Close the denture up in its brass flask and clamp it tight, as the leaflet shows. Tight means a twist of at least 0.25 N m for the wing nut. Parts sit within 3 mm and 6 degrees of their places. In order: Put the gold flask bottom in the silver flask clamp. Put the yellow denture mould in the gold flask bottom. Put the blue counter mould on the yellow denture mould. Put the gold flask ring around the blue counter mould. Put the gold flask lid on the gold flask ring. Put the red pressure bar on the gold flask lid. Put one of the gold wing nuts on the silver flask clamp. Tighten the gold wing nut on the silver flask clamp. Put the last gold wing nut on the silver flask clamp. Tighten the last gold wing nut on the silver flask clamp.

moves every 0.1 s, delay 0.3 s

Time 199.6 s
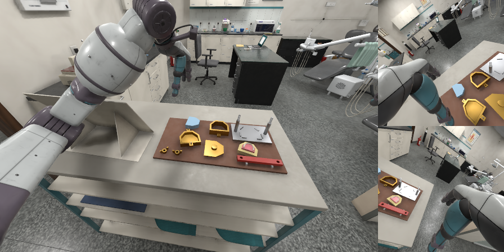C539 R621545314500600500529500596119t521487652i530630654m506630655e654483180 L498557387500600500471500404119t521514652i530370654m506370654e403572335

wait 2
R501500499
R503500499
R505500498
R507501497500500501500
R508501496e502506494
R510502495499500501500e501505493
R511502494499500501500e502507492
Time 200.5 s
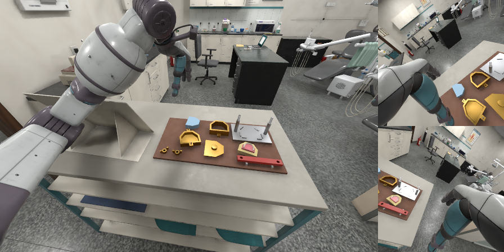C539 R623545313500600500529500596119t521487652i530630654m506630655e655485178 L498557387500600500471500404119t521514652i530370654m506370654e403572335

R512503494500500502500e504511491
R514503493500500502500e504512490
R515504492499499502500e504514490
R515506491499499502500e505516490
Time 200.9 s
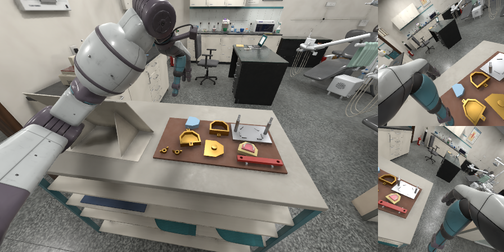C539 R627545311498600499529501596119t521487652i530630654m506630655e656488175 L498557387500600500471500404119t521514652i530370654m506370654e403572335

R515507492499499503500e505517490
R515507492499498503500e506519490
R514509491499498503500e506521490
R514510492499497504500e506522490
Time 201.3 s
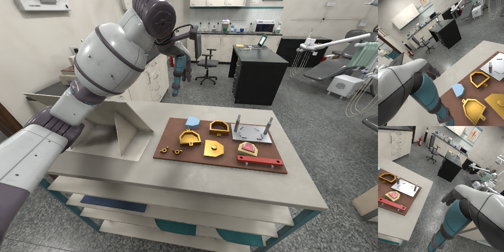C539 R633548307494600499528503596119t521487652i530630654m506630655e658495170 L498557387500600500471500404119t521514652i530370654m506370654e403572335

R513512492499496504500e506524492
R512513493499496504500e506525493
R510514494500496504500e506526495
R509516496500494505500
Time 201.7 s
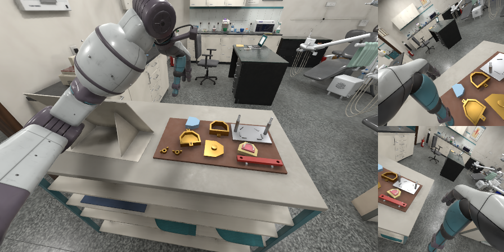C539 R639551304488599497524505597119t521487652i530630654m506630655e661506166 L498557387500600500471500404119t521514652i530370654m506370654e403572335

R507517497500493505500
R504519499500493505500e506529502
R501518501500492505500e507533505
R498519503500490505500e507534507
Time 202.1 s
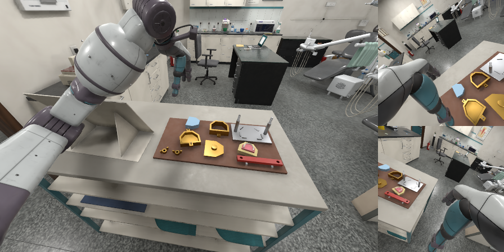C539 R643558301482598497515506599119t521487652i530630654m506630655e663518165 L498557387500600500471500404119t521514652i530370654m506370654e403572335

R496519505501489505500e507534510
R493520507501489506500e506533513
R490517510502488505500
R487521511502487505500e506533519
